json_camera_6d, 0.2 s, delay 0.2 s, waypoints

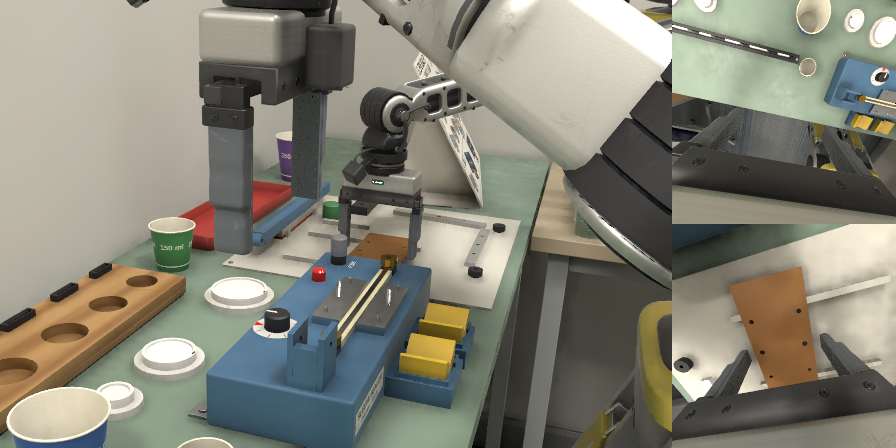R 65 33 1204, -4 95 32, -94 -14 30, 96. L -40 -13 499, -4 95 32, 31 -29 90, 110. Base. Camera 1261, 4 -95 -32
{"right": {"position": [0.065, 0.033, 1.204], "rotation": [-0.330, 0.289, -0.898, -0.943, -0.144, 0.300], "gripper": 0.096}, "left": {"position": [-0.040, -0.013, 0.499], "rotation": [-0.950, -0.136, 0.281, 0.309, -0.293, 0.905], "gripper": 0.110}, "base": [0.000, 0.000, 0.000]}

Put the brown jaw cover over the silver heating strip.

{"right": {"position": [0.065, 0.038, 1.205], "rotation": [-0.330, 0.290, -0.898, -0.943, -0.145, 0.300], "gripper": 0.096}, "left": {"position": [-0.039, -0.014, 0.499], "rotation": [-0.950, -0.136, 0.281, 0.309, -0.294, 0.905], "gripper": 0.110}, "base": [0.000, 0.000, 0.000]}
